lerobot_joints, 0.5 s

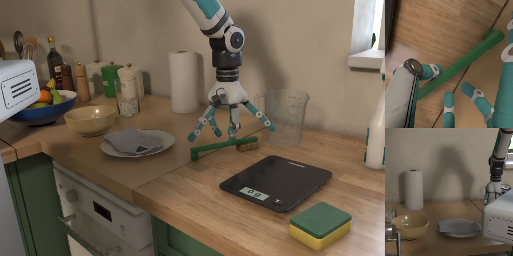R joints 55 55 85 0 41 -70, 401 -493 56, -1 1 -100, 97 25 -1, 42, tips 0 -29 146, 113 -37 129, 17 23 147, -17 23 147, -113 -36 129. Torso joints 863. Camera -507 -408 390, 95 1 -32, -1 -100 -5
{"j1.pos": 55.3, "j2.pos": 54.6, "j3.pos": 85.2, "j4.pos": -0.3, "j5.pos": 40.8, "j6.pos": -69.8, "grip.pos": 26, "thumb_x.pos": 0.0, "thumb_y.pos": -29.0, "thumb_z.pos": 146.5, "index_x.pos": 113.3, "index_y.pos": -36.7, "index_z.pos": 128.7, "middle_x.pos": 17.1, "middle_y.pos": 23.3, "middle_z.pos": 146.6, "ring_x.pos": -16.8, "ring_y.pos": 23.4, "ring_z.pos": 146.7, "little_x.pos": -112.7, "little_y.pos": -36.2, "little_z.pos": 129.2, "t1.pos": 862.8}

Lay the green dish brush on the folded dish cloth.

{"j1.pos": 55.6, "j2.pos": 58.1, "j3.pos": 82.8, "j4.pos": -0.1, "j5.pos": 39.3, "j6.pos": -70.7, "grip.pos": 26, "thumb_x.pos": 0.0, "thumb_y.pos": -29.1, "thumb_z.pos": 146.5, "index_x.pos": 113.1, "index_y.pos": -36.4, "index_z.pos": 128.6, "middle_x.pos": 17.4, "middle_y.pos": 23.3, "middle_z.pos": 146.1, "ring_x.pos": -17.0, "ring_y.pos": 23.8, "ring_z.pos": 146.9, "little_x.pos": -112.8, "little_y.pos": -36.2, "little_z.pos": 129.1, "t1.pos": 862.8}
